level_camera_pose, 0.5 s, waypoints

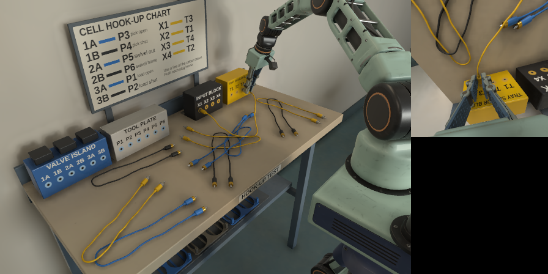R 160 563 1212, -23 95 22, -72 -1 -70, 13. Base. Camera 620, -2 55 83, 100 4 0
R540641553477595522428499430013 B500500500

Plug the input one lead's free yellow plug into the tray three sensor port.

R537641556476594523428499430000
